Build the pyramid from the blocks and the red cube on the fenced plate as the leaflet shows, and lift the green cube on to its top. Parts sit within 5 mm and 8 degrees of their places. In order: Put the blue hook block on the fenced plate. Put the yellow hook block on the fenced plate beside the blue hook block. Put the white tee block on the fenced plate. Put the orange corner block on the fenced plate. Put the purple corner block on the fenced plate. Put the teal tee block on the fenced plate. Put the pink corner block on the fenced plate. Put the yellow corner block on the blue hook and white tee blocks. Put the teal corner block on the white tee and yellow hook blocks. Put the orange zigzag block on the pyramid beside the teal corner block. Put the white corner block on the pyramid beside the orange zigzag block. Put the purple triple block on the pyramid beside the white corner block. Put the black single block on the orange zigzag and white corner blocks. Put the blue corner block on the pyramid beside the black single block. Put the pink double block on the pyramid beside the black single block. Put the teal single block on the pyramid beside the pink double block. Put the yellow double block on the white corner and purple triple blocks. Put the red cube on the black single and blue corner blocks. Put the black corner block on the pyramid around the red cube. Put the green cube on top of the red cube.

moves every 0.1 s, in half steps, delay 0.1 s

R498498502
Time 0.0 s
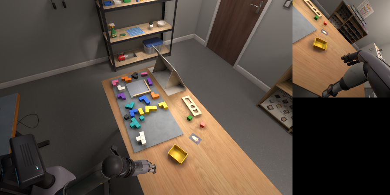C549 R494677298500600500597500523080t513490603i518589604m503590605r489590602e417680271

hold
Ri501500500r500491501
Rm501500500r500464495
Ri502500500m502500500r502447473
Rr502458456
Rr502482464
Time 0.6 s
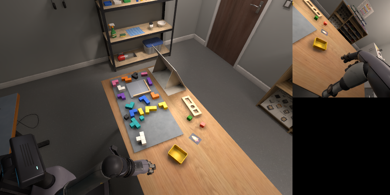C549 R494677298500600500597500523080t513490603i519589604m504590605r489552595e417680271

Rr501496482
Rr500499494
Rr500500495
hold
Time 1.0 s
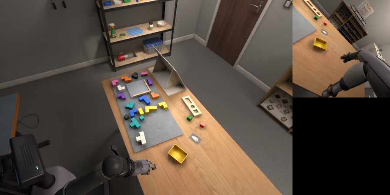C549 R494677298500600500597500523080t513489603i520589604m505590605r492533559e417680271

R500492500e500492500
R500482500e500482500
R500472502e500472500
R498462502e498462500
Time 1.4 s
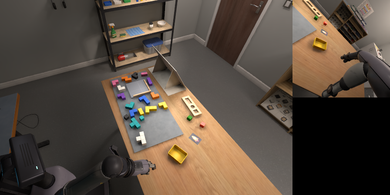C549 R494676298500600500597500523080t513489603i520589604m505590605r491534555e417679271

R498454502e500454500
R498444502e506452501
R498436502e518458504
R500434502e525464507
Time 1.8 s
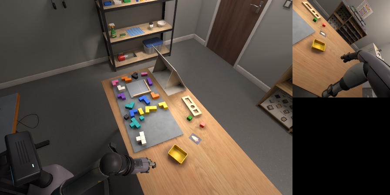C549 R494669298500600500597500523080t513489603i520589604m505590605r491534555e418672271

R500438500e513456506
R500442502e508452503
R498444502e500446500
R498444502e502448500
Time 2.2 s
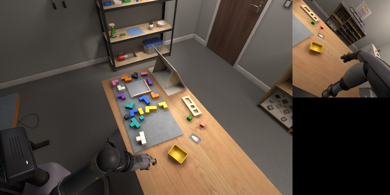C549 R494659298500600500597500523080t513489603i520589604m505590605r491534555e420665272

R498444502e504450501
R498446502e500448500
R498448502e496446499
R498450500e492442499
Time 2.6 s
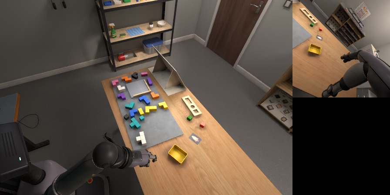C549 R494650298500600500597500523080t513489603i520589604m505590605r491534555e421656272

R498446502e502450500
R500446502e504450501
R500446502e500446500
R500446500e502448500
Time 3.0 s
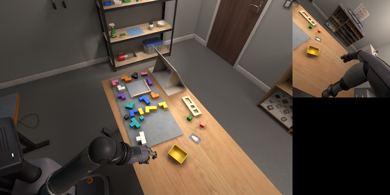C549 R494642298500600500597500523080t513489603i520589604m505590605r491534555e421647272

R498444502e500448500
R498446502e496444499
R498446502e498444500
R498446502e496444499
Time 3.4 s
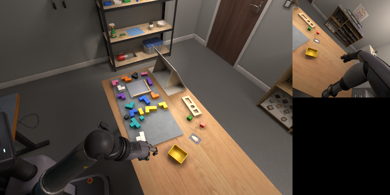C549 R494632298500600500597500523080t513489603i520589604m505590605r491534555e421638272

R498444502e502448500
R500444502e502448500
R500444502e500446500
R498446502e496442499
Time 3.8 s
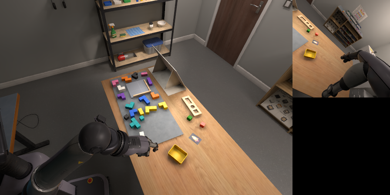C549 R494623298500600500597500523080t513489603i520589604m505590605r491534555e421629272

R498446502e494442497
R498446502e496444498
R498444502e498446500
R498444500e502448500
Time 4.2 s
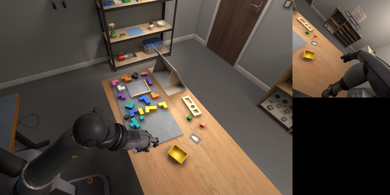C549 R494614298500600500597500523080t513489603i520589604m505590605r491534555e420620272

R498444502e502450500
R498446502e500448500
R498448502e496444499
R498454502e486438496
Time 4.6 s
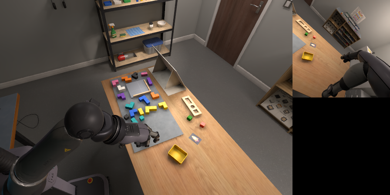C549 R494606298500600500597500523080t513489603i520589604m505590605r491534555e420611272

R498460502e477434493
R498468502e481448493
R498478500e490468497
hold
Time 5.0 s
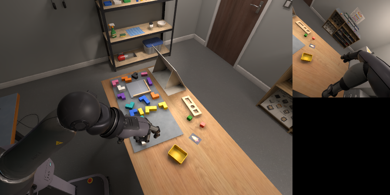C549 R494598298500600500597500523080t513489603i520589604m505590605r491534555e418600271

hold
hold
hold
hold
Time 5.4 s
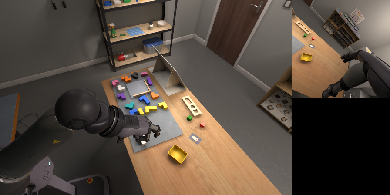C549 R494597298500600500597500523080t513489603i520589604m505590605r491534555e417599271

B502501502
B506504506
R499500504 B513508512
B519513519
B525517526
